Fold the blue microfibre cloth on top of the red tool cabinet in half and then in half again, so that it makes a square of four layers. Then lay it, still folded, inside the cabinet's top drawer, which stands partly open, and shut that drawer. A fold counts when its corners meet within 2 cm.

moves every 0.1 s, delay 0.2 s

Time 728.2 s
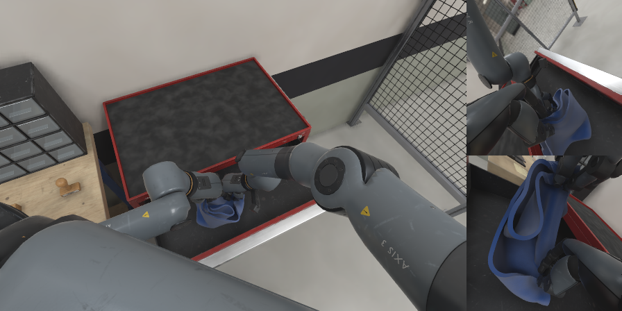C558 R499704332504600498406505535004t517538622i524557624m506559624r487555621e542581286 L480667317481597516407487466005t518473623i524451624m506451626r487453621e397604249

Rm500499500 L502510502e506505498
Rr500499500 L503510502e506506498
L502508502
L502505502
L501503501
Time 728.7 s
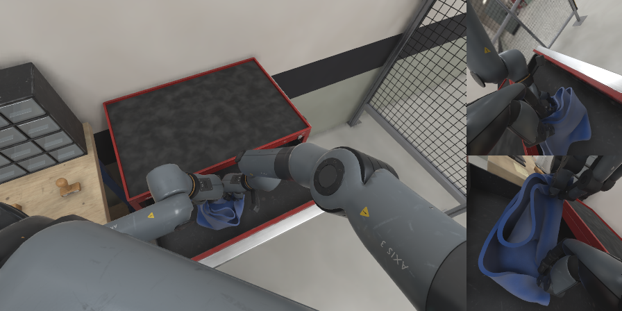C558 R499704332504600498406505535004t517538623i524557624m506559624r487554621e542581286 L481671317481597516407487466005t518473623i524451624m506451625r487453621e399606249

hold
Rt500497501
hold
hold
hold
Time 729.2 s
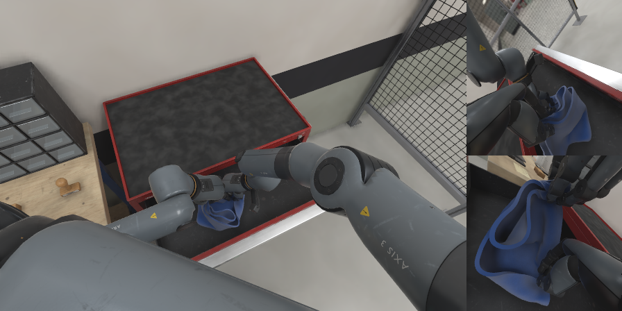C558 R499704332504600498406505535004t517538623i524557624m506558624r487554621e542581286 L481673318481597516407487466005t518473623i524451624m506451625r487453621e400606249

R502502499t499495501i500504501m500503501r500502501
R503502499501499502500t499482503i501516503m500516503r499512502
R504502498502499503500t499467502i503527502m500530502r497531502
R506502498501500503500t500463500i503531501m500533500r497534500
R506503498501500502500t500463498i503532498m500529499r498524499
R506504497t500471496i503526496m500522497r499512498
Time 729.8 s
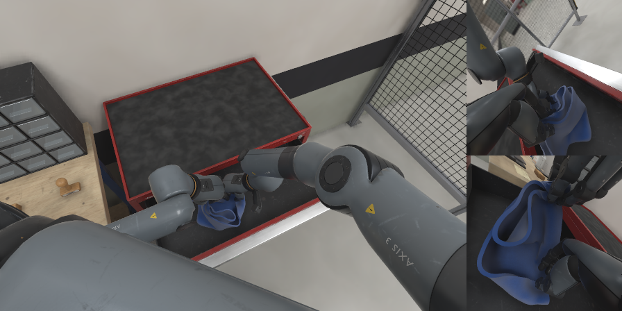C558 R499703332502600500406502534023t517529624i525568626m506569626r486566623e544581286 L481673318481597516407487466005t518473623i524451624m506451625r487453621e400606249

R506503497t500477495i502520495m500515497r499508498
R506502497t500484496
R506502497
R506500497t500507502i499494502m500498501r500498500
R506500498t500520504i499486503m500492502
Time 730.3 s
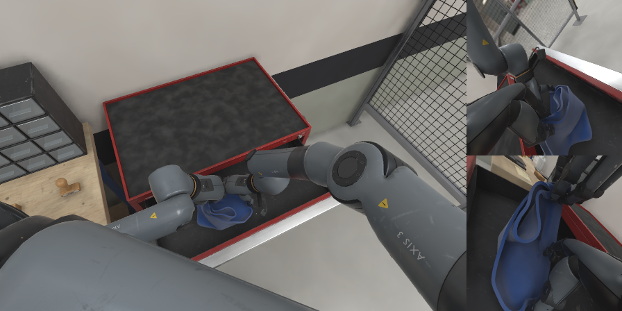C558 R502704331501600501406500534096t517488621i529605622m506604623r483595621e548581287 L481673318481597516407487466005t518473623i524451624m506451625r487453621e400606249

R506500498t500527504i499482504m500489502
R506501498t501525502i499485502m500490501
R507502498t501513501r500497500
R507502498499500500500t500503500i500495500m500495501r500495500
R506501498t500497499m500496500r501494500
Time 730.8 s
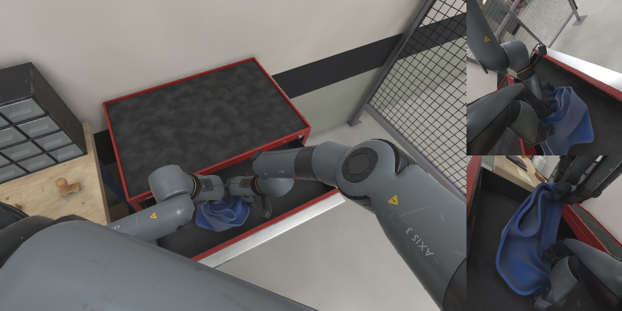C558 R505704330500600501406500534067t517510625i528591625m506596624r483593621e552580287 L481673318481597516407487466005t518473623i524451624m506451625r487453621e400606249

R506501498t499496499m500496500r500495500
R505502499t500496499m500496500r500496500
R503501500i500497499m500496500r500496500
R502501500
Rt500499500i500498500r500497500
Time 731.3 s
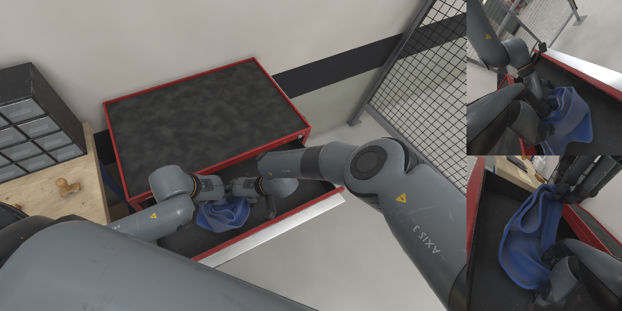C558 R507704329499600500406499534062t517511624i527588625m506591624r484586621e554580287 L481673318481597516407487466005t518473623i524451624m506451625r487453621e400606249

Ri500498500m500497500r500497500
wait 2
R501499500500500500500
R503495499i500499500m500499500r500501500
R506490500t500498500i500501500r500504500
R510484502501501501500t500497500i500503500m500501500r499506500
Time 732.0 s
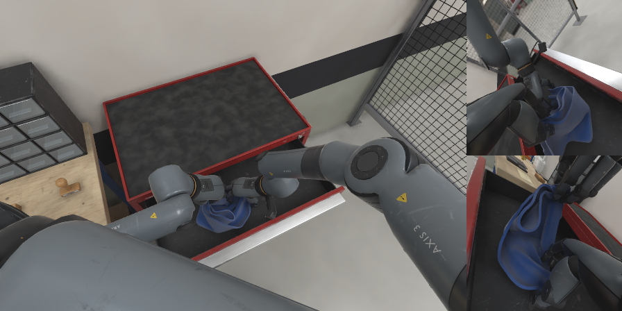C558 R507703329499600500406499534061t517509624i527586624m506588624r484581621e555580288 L481673318481597516407487466005t518473623i524451624m506451625r487453621e400606249

R514479504501501502500t500496500r499506500
R517477506501500502500e517479506
R520478507501499502500
R524482510500498502500
R527488511500497502500
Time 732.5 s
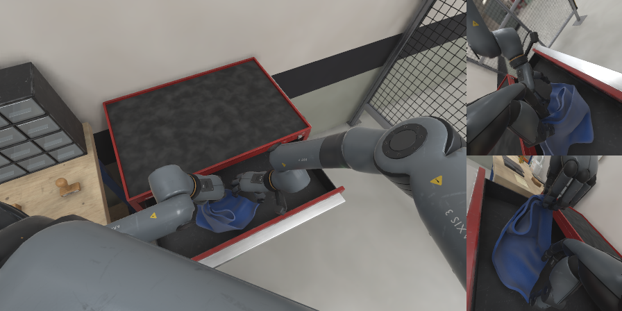C558 R513694330497600502406497535066t517506624i527588625m506588624r484587621e563571290 L481673318480597516407487466005t518473623i524451624m506451625r487453621e400606249

R529491512500497502500
R528491511500497502500
R528490511500497501500
R527491512500497501500e505497499
R525492511500498501500e504499499
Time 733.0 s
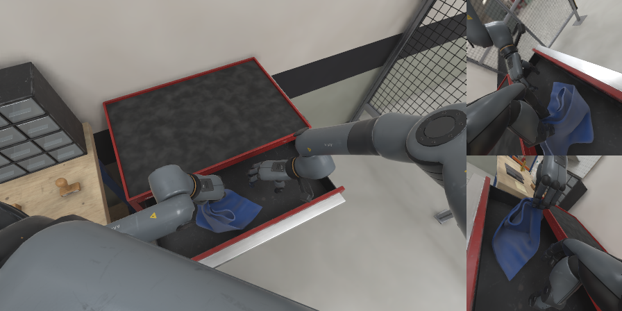C558 R527687336493600503405493530066t517505624i527588625m506588624r484588621e571566290 L481673318481597516407487466005t518473623i524451624m506451625r487453621e400606249

R523493509501498501500e505500499
R520493508501498501500
R517494507500498501500
R510497504
R503499501
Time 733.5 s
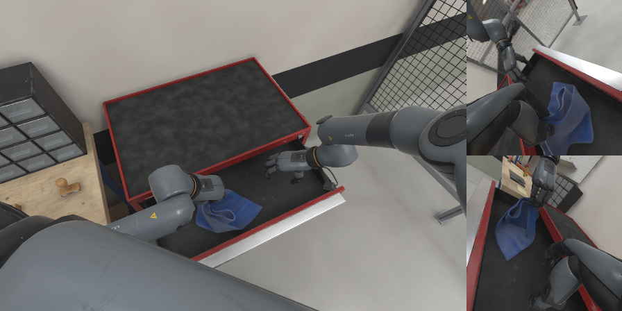C558 R540682342491600503404491525066t517505624i527588624m506588624r484588621e574565290 L481673318481597516407487466005t518473623i524451624m506451625r487453621e400606249

hold
hold
hold
hold
L504491498501499501500
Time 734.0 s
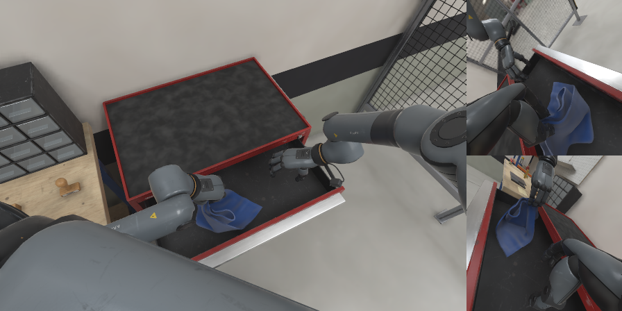C558 R543682343491600503404490524066t517505624i527588624m506588624r484588621e575565290 L481672318481597516407487466005t518473623i524451624m506451625r487453621e400606249

L508483496501497502500
L509480497501497503500
L508479500501496502500
L507478502500496501500
L506478504500496501500
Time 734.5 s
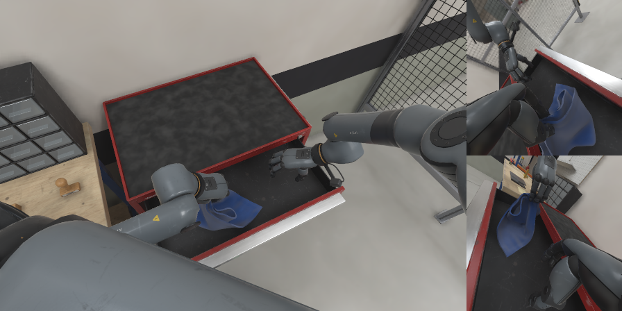C558 R543682343491600503404490524066t517505624i527588624m506588624r484588621e575565290 L484667317478596517408485463005t518473623i524451624m506451625r487453621e402608248

L506478505500496502500
L507478505501496502500
L508479505500497501500
L508480506500498500500
L508481506500498500500
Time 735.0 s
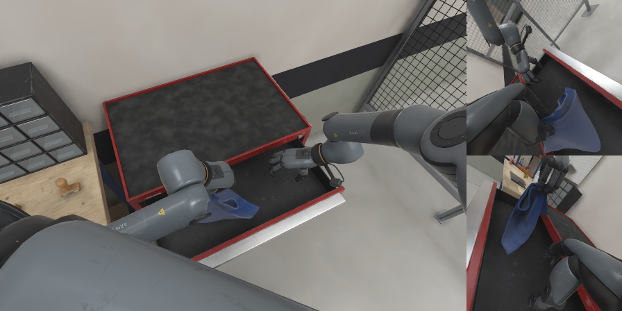C558 R543682343491600503404490524066t517505624i527588624m506588624r484588621e575565290 L487655319474595516412483456005t518473623i524451624m506451625r487453621e406611251

L508481506500498500500
L507482506500498500500
L506484506
L506487504500499500500
L505489503500499500500
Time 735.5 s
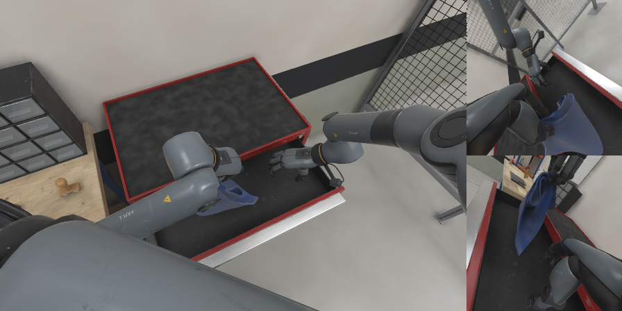C558 R543682343491600503404490524066t517505624i527588624m506588624r484588621e575565290 L491644322473595515414483452005t518473623i524451624m506451625r487453621e410614257

hold
L501498501
hold
hold
hold
